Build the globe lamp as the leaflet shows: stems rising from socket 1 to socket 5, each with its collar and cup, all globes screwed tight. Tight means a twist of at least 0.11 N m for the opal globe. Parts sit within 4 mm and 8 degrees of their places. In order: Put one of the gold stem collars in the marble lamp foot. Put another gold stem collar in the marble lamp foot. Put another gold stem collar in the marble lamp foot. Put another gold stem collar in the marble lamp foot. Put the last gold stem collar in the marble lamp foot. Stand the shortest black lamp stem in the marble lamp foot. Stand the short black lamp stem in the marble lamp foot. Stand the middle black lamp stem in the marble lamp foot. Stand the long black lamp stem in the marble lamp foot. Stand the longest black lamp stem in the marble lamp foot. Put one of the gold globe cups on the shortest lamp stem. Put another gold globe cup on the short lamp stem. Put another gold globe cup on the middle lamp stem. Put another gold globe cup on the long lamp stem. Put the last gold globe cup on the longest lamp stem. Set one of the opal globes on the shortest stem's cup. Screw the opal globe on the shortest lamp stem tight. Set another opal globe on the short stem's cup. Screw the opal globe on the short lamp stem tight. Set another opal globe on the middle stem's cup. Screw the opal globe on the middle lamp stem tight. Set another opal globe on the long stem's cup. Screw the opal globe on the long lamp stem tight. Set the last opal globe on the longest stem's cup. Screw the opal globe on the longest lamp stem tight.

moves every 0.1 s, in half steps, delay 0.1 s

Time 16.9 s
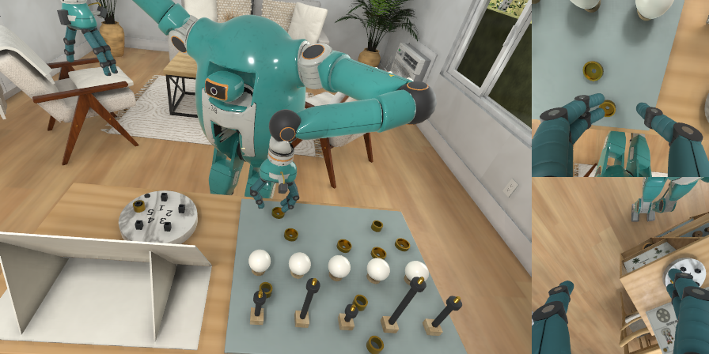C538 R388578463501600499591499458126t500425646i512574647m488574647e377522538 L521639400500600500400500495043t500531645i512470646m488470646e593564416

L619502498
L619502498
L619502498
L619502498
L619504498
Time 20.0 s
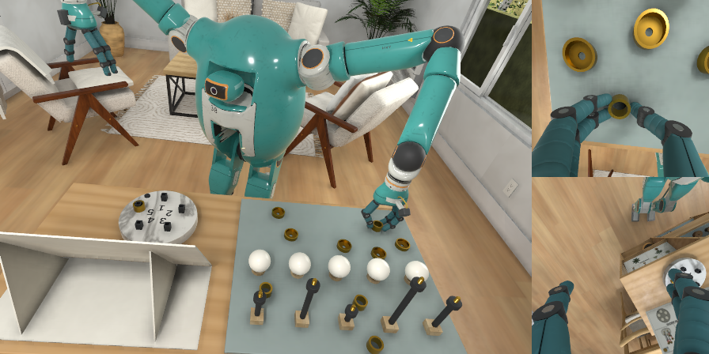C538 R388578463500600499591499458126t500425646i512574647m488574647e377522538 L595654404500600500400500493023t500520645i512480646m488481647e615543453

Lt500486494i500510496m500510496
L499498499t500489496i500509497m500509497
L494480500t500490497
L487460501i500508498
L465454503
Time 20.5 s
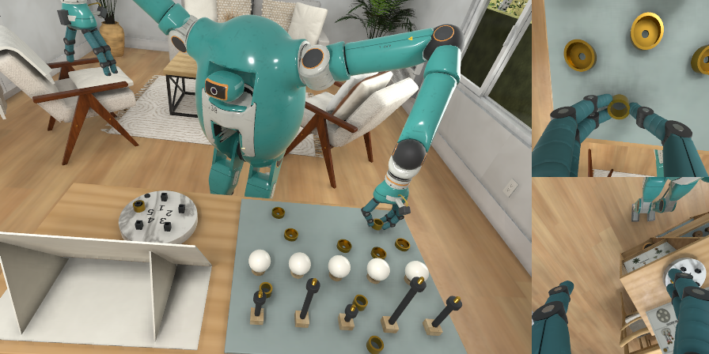C538 R388578463500600499591499458126t500425646i512574647m488574647e377522538 L594652404500600500400500493020t500518644i512481646m488482646e615543454

L436458502
L411468504
L392478505
L384486505
L381490505500502500500
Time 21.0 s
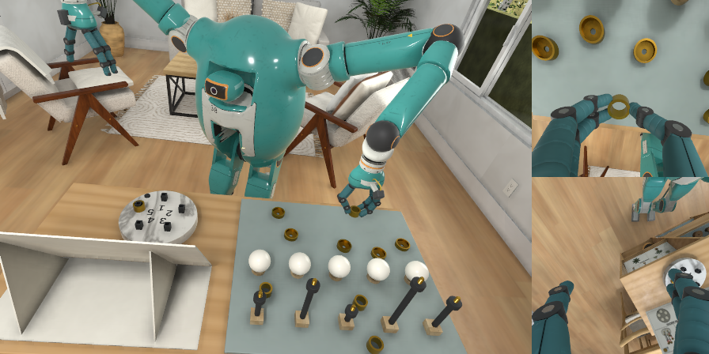C538 R388578463500600499591499458126t500425646i512574647m488574647e377522538 L575642405500600500400500493020t500518645i512481646m488482646e615542453

L382492506
L384492505
Re500500500 L384494505e457550414
L381494505
L382494506
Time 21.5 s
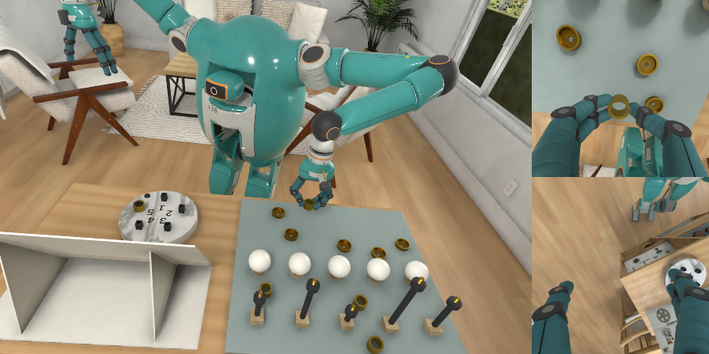C538 R388578463500600499591499458126t500425646i512574647m488574647e378521538 L543640406500600500400500494020t500518645i512481646m488482646e608556432

L382494506501502501500
L382494506
L385494506
L382494506e391526440
L382494506
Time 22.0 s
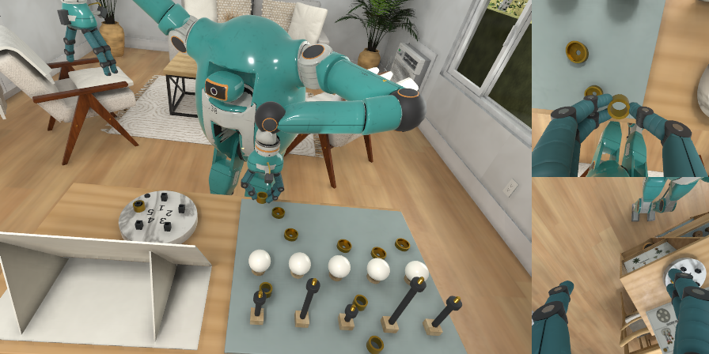C538 R388578463500600499591499458126t500425646i512574647m488574647e378522538 L507638408500600500400500495020t500518645i512481646m488482646e584569410

L385494506499502501500
L385494506
L382494506
L384494508
L384496508t500489496i500509497m500509497
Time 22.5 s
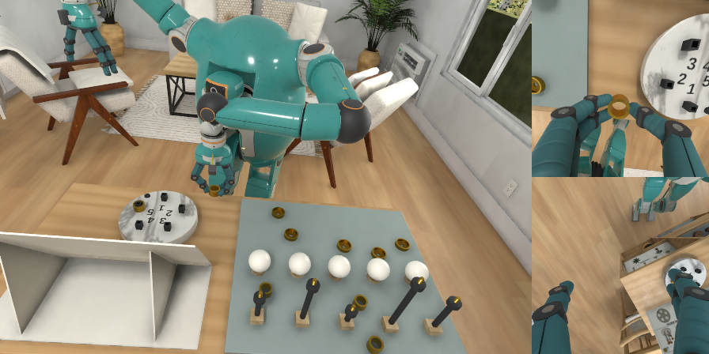C538 R388578463500600499591499458126t500425646i512574647m488574647e378521538 L475637409500600500400500496020t500518645i512481646m488482646e552574400

L385500506500502500500t500488496i500511497m500510497
L392506505t500486495i500512496m500512496
L406512506
L432520504t500485494i500512496
L460524502
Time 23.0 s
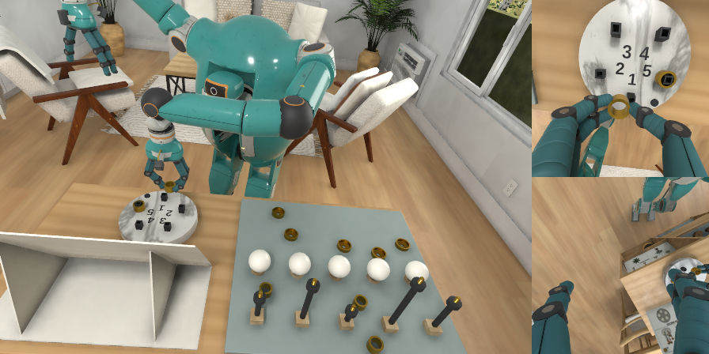C538 R388578463500600499591499458126t500425646i512574647m488574647e378521538 L446638411501600500400501497019t500518645i512482646m488483646e521576403

L483516499
L496506498
hold
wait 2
L500502503
L501504504497500500500
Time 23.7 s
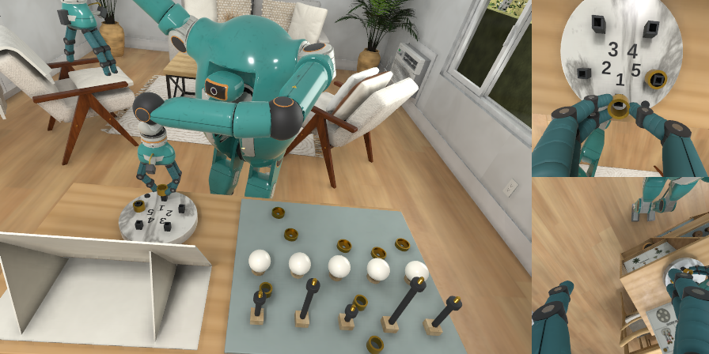C538 R388578463500600499591499458126t500425646i512574647m488574647e378521538 L442641411500600500400500497019t500518645i512482646m488483646e516578405

L501506504
L501506504499500499500
L500508503499500499500
L499510501
L500510500
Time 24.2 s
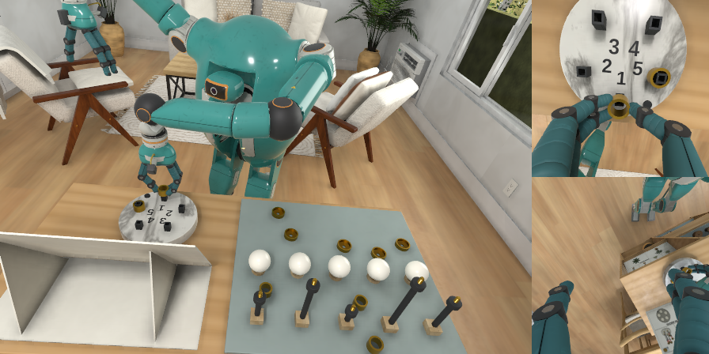C538 R388578463500600499591499458126t500425646i512574647m488574647e378521538 L442643412501600498400501497019t500518645i512482646m488483646e516579405

L500510500
L500510500
L500508500
L500508500
L500510500
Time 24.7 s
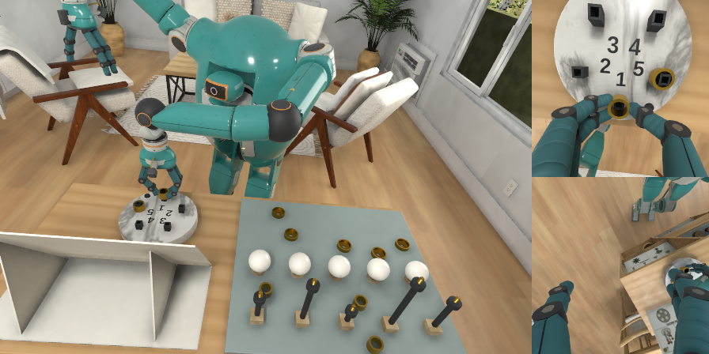C538 R388578463500600499591499458126t500425646i512574647m488574647e378521538 L442646412501600498400501497019t500518645i512482646m488483646e516580405

L500510500
L500508500
L500508500
L500510500
hold
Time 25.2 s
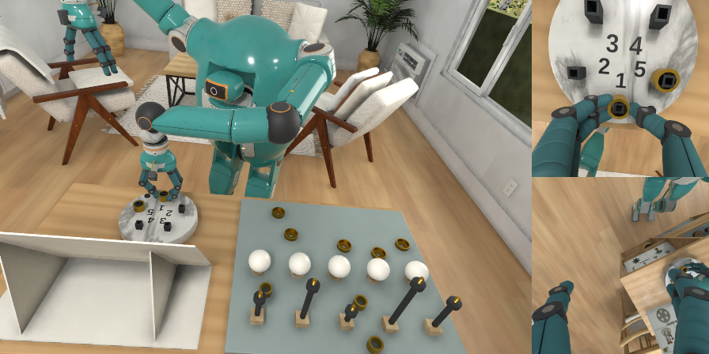C538 R388578463500600499591499458126t500425646i512574647m488574647e378521538 L442648412501600498400501497019t500518645i512482646m488483646e516582406

hold
Lt500489496i500510497m500509497
L500500500t500496499i500503499m500503499
L500498500t500501500i500499500m500499500
L500492500t500502500i500498500m500498500
L500468500t500503500i500497500m500497500
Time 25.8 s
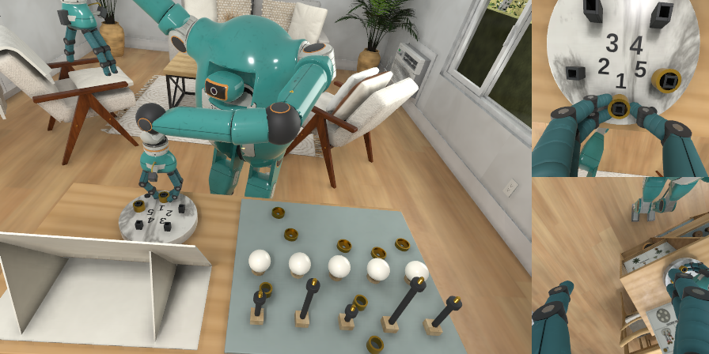C538 R388578463500600499591499458126t500425646i512574647m488574647e378521538 L442649412501600498400501497021t500519645i512481646m488482646e515582406

L500446500t500504500i500496500m500496500
L500442500t500510500i500490500m500489500
L500452500i500492500
L500472500m500493500
L500492500
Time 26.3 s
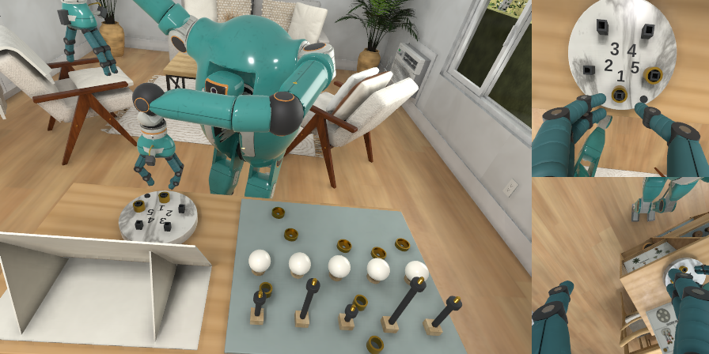C538 R388578463500600499591499458126t500425646i512574647m488574647e378521538 L442637412501600498400500497039t500528645i512472646m488473646e516575405

hold
hold
B499501496
B498505485
B498509469
B497513455
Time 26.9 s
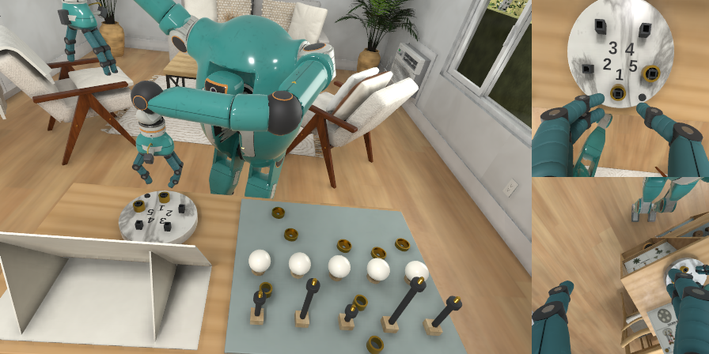C538 R388578465501600499590499456126t500425646i512574647m488574647e379521540 L441636413501600498400501499044t500531645i512470646m488471646e515575404

B496516443
B495519436
B495520433
B496519434
B496517439
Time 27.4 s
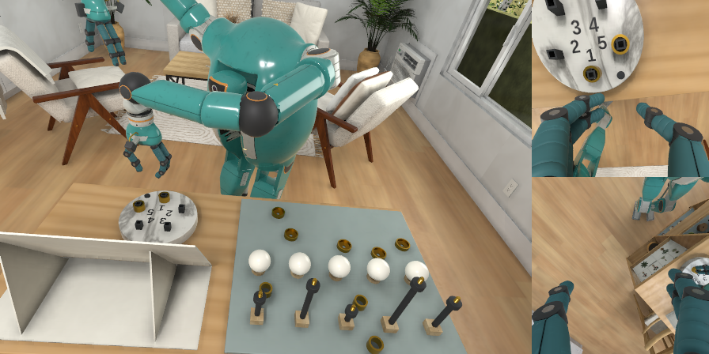C538 R389578484500600499580499440126t500425646i512574647m488574647e397521562 L431636423500600498402501518044t500531645i512470646m488471646e500575400

B496515448
B497511461
B499507476
B500503490
hold
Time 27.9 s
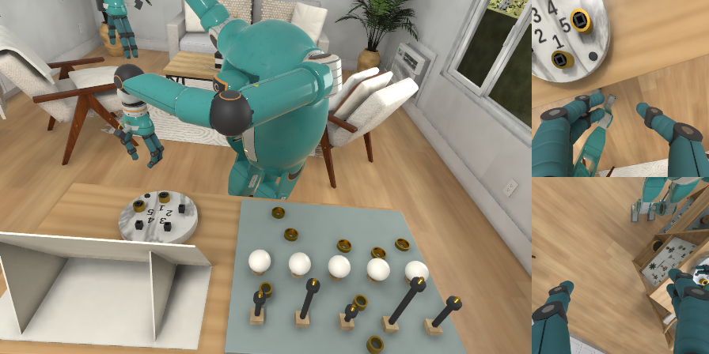C538 R394578503500600499566499425126t500425646i512574647m488574647e415521576 L424636435500600498407501537044t500531645i512470646m488470646e487575399

hold
hold
hold
hold
hold
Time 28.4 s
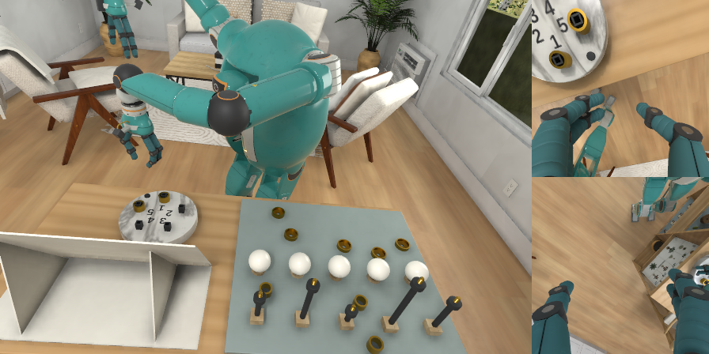C538 R394578504500600499566499425126t500425646i512574647m488574647e415521576 L423636435500600498407501538044t500531645i512470646m488470646e487575398

hold
L523498487500496500500
L550498469500494500500
L575498451500490500500
L594498439501486499500
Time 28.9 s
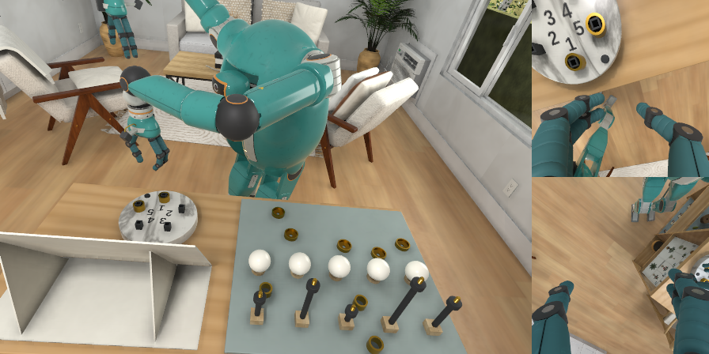C538 R394578504500600499566499425126t500425646i512574647m488574647e415521576 L428635432500600498406500535044t500531645i512470646m488470646e492575394

L602496437501484499500
L604496435501484499500
L605496431501484499500
L603496428501484499500
L599496424500484500500
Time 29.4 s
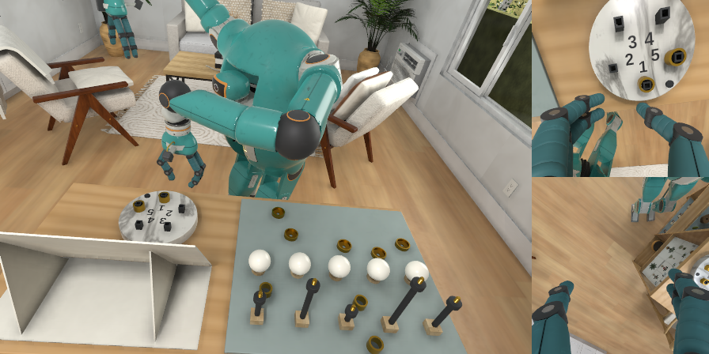C538 R394578504500600499566499425126t500425646i512574647m488574647e415521576 L456634414500600499402500521044t500531645i512470646m488470646e521573379

L593496421500486500500
L592496416501486499500
L588496412501484499500
L582496406501484499500e597464516
L577496403500484497500
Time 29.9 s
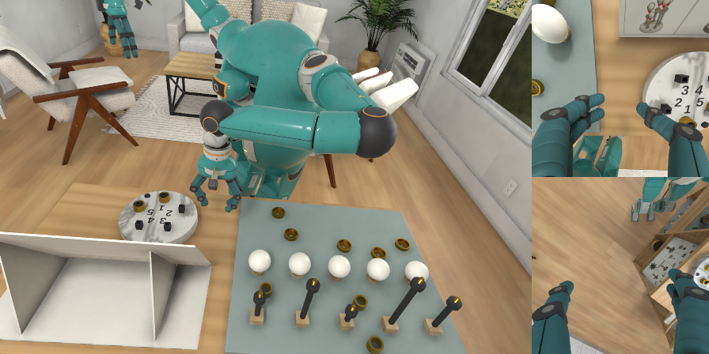C538 R394578504500600499566499425126t500425646i512574647m488574647e415521576 L482633392499600499400500506044t500531645i512470646m488470646e555567376

L574496398499484499500
L570498396500484500500
L567502393500484500500
L564508396500484500500
L559522406500486500500
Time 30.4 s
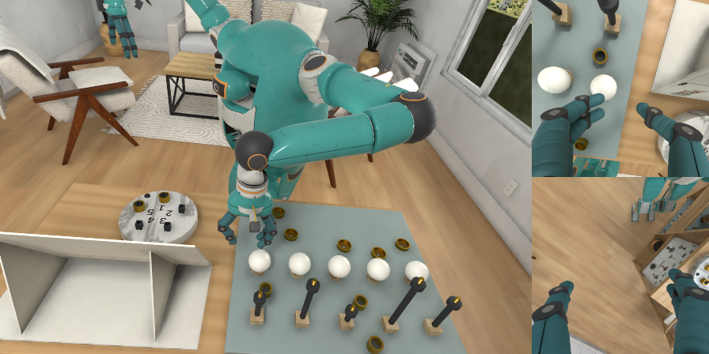C538 R394578504500600499566499425126t500425646i512574647m488574647e415521576 L504633361500600500401500490044t500531645i512470646m488470646e573560381

L549534421500488500500
L534540446499490499500
L518540472497494500500
L506526492499496501500
L500508497500498500500
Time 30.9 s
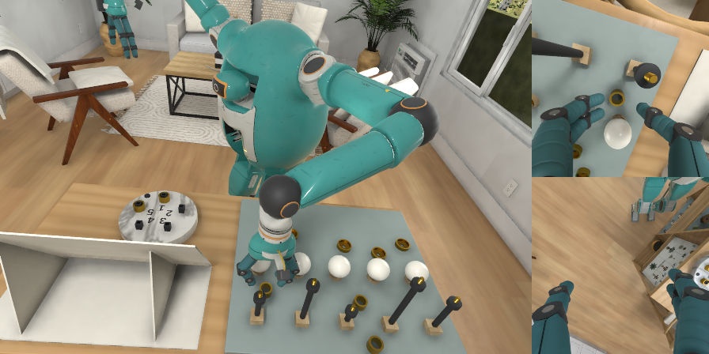C538 R394578503500600499566499425126t500425646i512574647m488574647e415521576 L514642345500600500402500481044t500531645i512470646m488470646e576563382

hold
hold
L502510511
L504518519
L504526513499500501500
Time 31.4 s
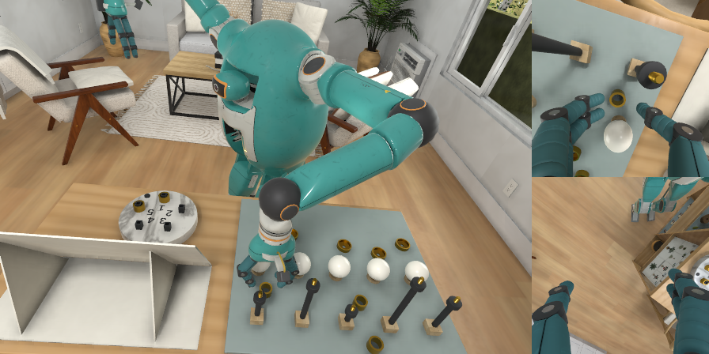C538 R394578503500600499566499425126t500425646i512574647m488574647e415521576 L514644347500600500402500480044t500531645i512470646m488470646e576563382

L501530504
L500534500
L500532500
L500526500
L500518500
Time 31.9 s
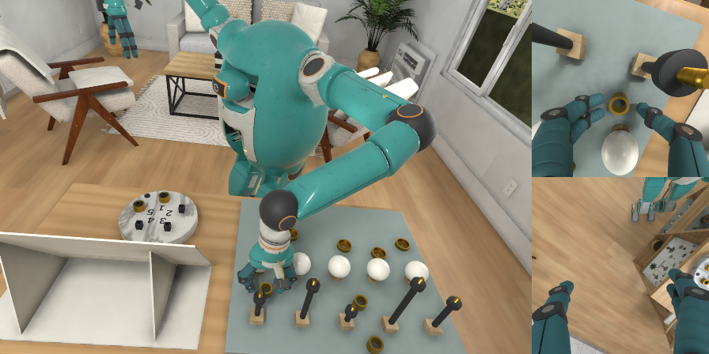C538 R394578503500600499566499425126t500425646i512574647m488574647e415521576 L515652348500600500402500480044t500531645i512470646m488470646e576566382

L500510500
hold
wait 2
Lt500492500i500508500m500508500
Lt500489500i500511500m500511500
Lt500489500i500511500m500511500
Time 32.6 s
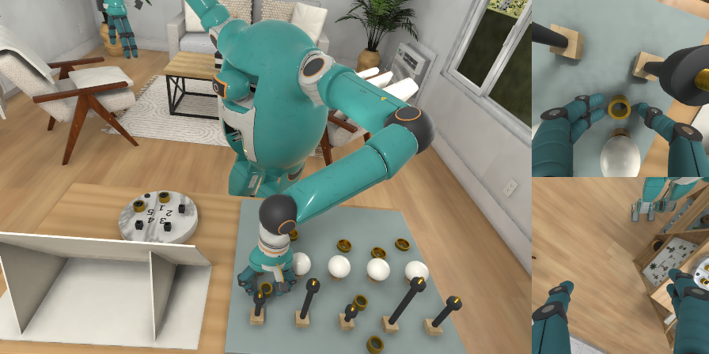C538 R394578504500600499566499425126t500425646i512574647m488574647e415521576 L515654348500600500402500480043t500531645i512470646m488471646e575567381

Lt500499500i500501500m500501500
Lt500494498i500505499m500505499
Lt500488495i500509497m500509497
Lt500482494i500514496m500514496
Lt500485495i500512496
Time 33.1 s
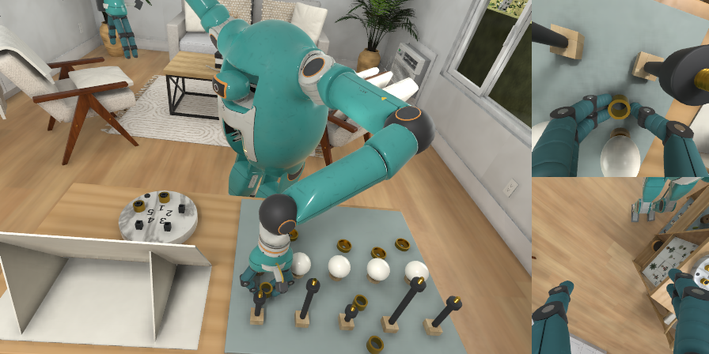C538 R394578504500600499566499425126t500425646i512574647m488574647e415521576 L515654348500600500402499480021t500519644i512481646m488481646e575567381

L500486500e497486500
L499460501i500512496m500512496
L491434508
L481414521
L464408537501502499500
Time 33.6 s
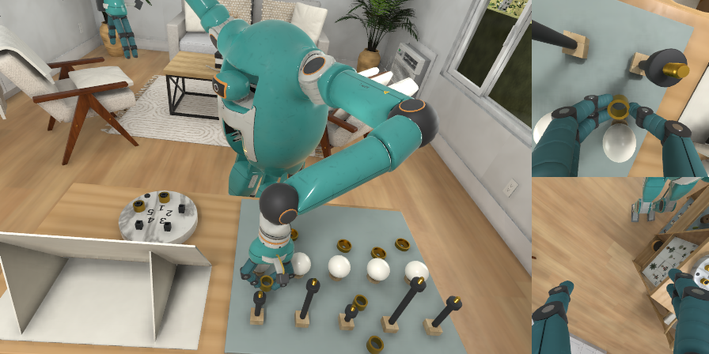C538 R394578503500600499566499425126t500425646i512574647m488574647e415521576 L514648348499600500402499480019t500518644i512482646m488482646e576563382

L446418554
L431434567500502500500
L423450573500502500500
L414464572
L406476569
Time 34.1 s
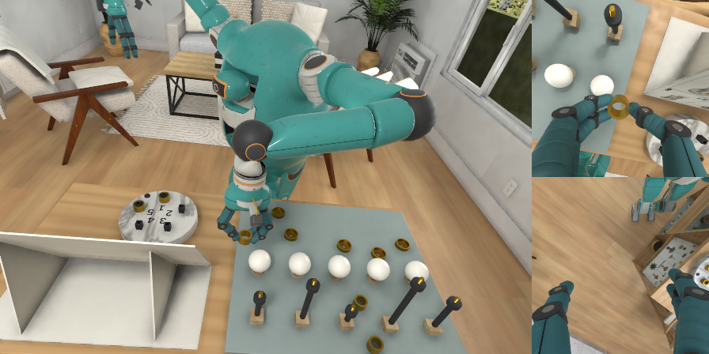C538 R394578504500600499566499425126t500425646i512574647m488574647e415521576 L501626362500600499402499482019t500518644i512482646m488482646e571559381

L399488562501502499500e407516477
L394500553e396516483
L391510542
L387520532501502501500
L386528525
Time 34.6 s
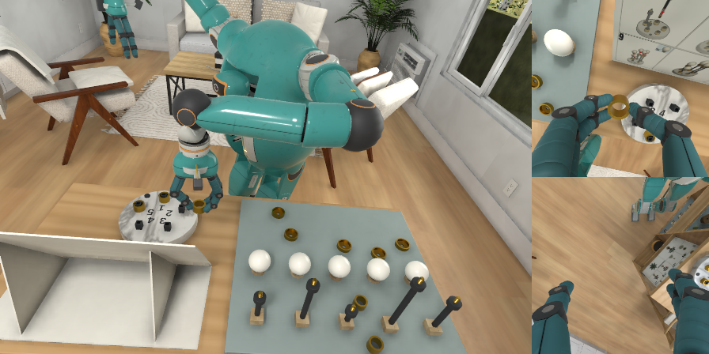C538 R394578504500600499566499425126t500425646i512574647m488574647e415521576 L470623379501600500402501483019t500518644i512482646m488482646e544564375

L389534519
L393540518499502501500
L403546514
L425546510
L453542506
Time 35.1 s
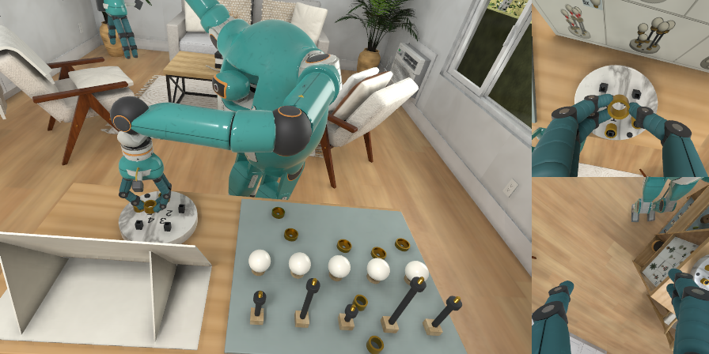C538 R394578504500600499566499425126t500425646i512574647m488574647e415521576 L443632385501600500401501484019t500518644i512482646m488482646e514573381

L479532501
L494516500
hold
hold
hold
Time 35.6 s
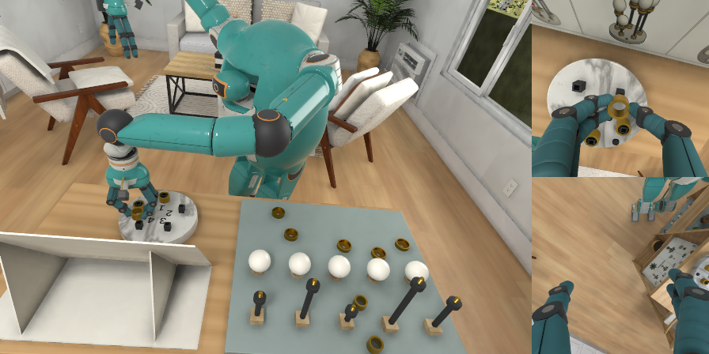C538 R394578503500600499566499425126t500425646i512574647m488574647e415521576 L434640386500600500401500484019t500518644i512482646m488482646e508576384

L499502499
L500504497
L500506497
L500508494
L499508496
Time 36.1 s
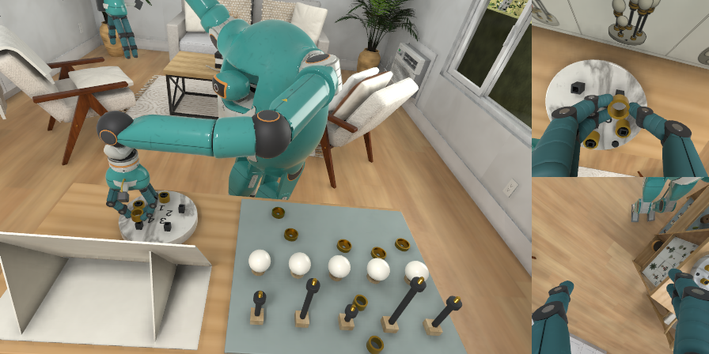C538 R394578504500600499566499425126t500425646i512574647m488574647e415521576 L434641385500600500401500484019t500518644i512482646m488482646e508577384

L500508497
L500508497
L501510499
L500510500
L500510500
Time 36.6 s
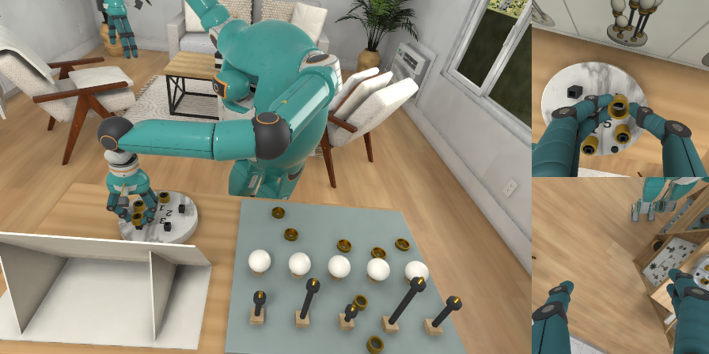C538 R394578504500600499566499425126t500425646i512574647m488574647e415521576 L434643384500600500401500484019t500518644i512482646m488482646e508578384

L500510500
L500510500
L500510500
L500508500
L500508500
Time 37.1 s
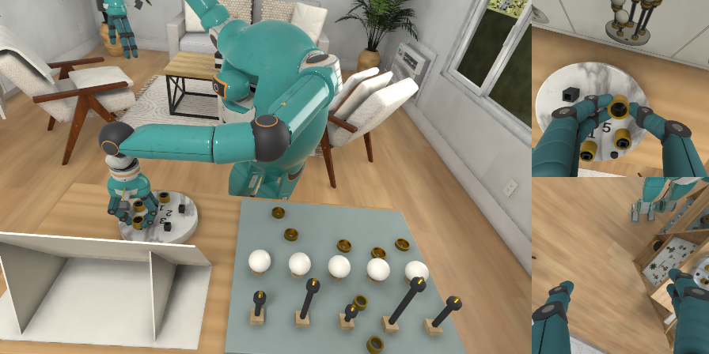C538 R394578504500600499566499425126t500425646i512574647m488574647e415521576 L434646384500600500401500484019t500518644i512482646m488482646e508579384

L500510500
L500510500
L500508500
L500506500
L500504500
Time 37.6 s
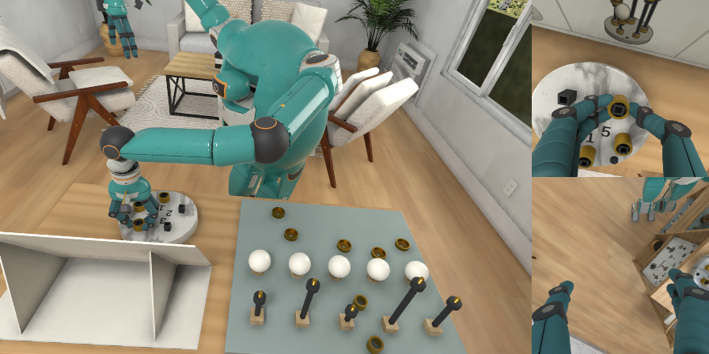C538 R394578504500600499566499425126t500425646i512574647m488574647e415521576 L434648384500600500401500484019t500518644i512482646m488482646e508581384

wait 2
Lt500493497i500506498m500506498
L500500500t500499500i500500501m500500501
L500498500t500502500i500498500m500498500
L500492500t500502500i500497500m500497500
L503474500500502500500t500503500i500496500m500496500
L513452499500506500500t500508500i500492500m500491500
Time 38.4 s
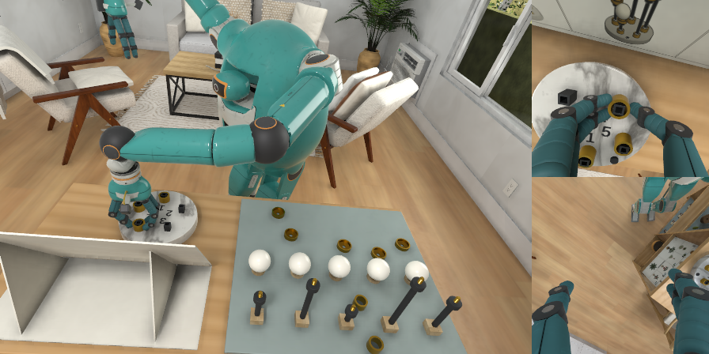C538 R394578503500600499566499425126t500425646i512574647m488574647e415521576 L434648384500600500401500484024t500521645i512480646m488480646e508580384

L540442498500514500500t500509500i500491500m500491500
L569442495500520500500
L592448493500526500500t500504500
L606454493500530500500
L613460495501532499500
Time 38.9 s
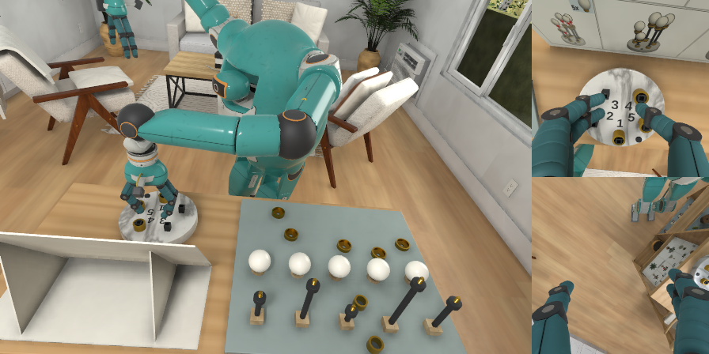C538 R394578504500600499566499425126t500425646i512574647m488574647e415521576 L448634384499600499400499499042t500530645i512471646m488471646e522572378

L615464494501532499500
L615468491501530499500
L616468489501530499500
L618472485501532499500
L617476478501532499500
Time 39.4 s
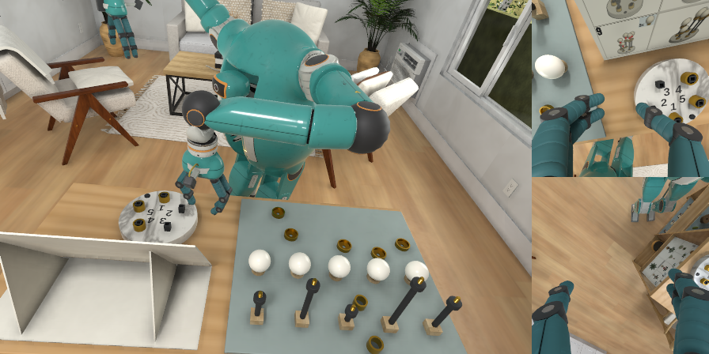C538 R394578504500600499566499425126t500425646i512574647m488574647e415521576 L479624382499600499404499529043t500530645i512470646m488470646e554563376

L614480469500532497500
L613484462500530497500
L609492455501530499500
L608496448500532500500
L605502440500532500500
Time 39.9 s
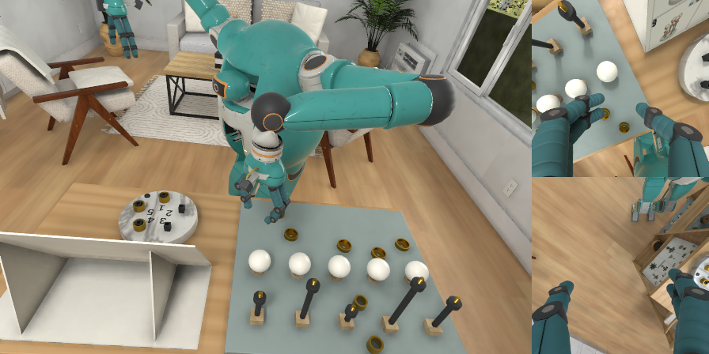C538 R394578504500600499566499425126t500425646i512574647m488574647e415521576 L508619374500600500415500553043t500530645i512470646m488470646e583552388

L600506434500532500500
L593512426500532500500
L589516422499532499500
L585520418499532499500
L583524416499532499500
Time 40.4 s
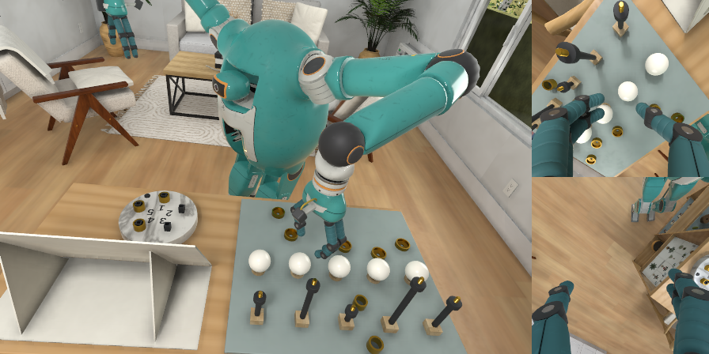C538 R394578504500600499566499425126t500425646i512574647m488574647e415521576 L538621354500600500437500578043t500530645i512470646m488470646e594544399

L580528416499532499500
L580530416499532499500
L577538419500532500500
L573550423500530500500
L557562438497528500500
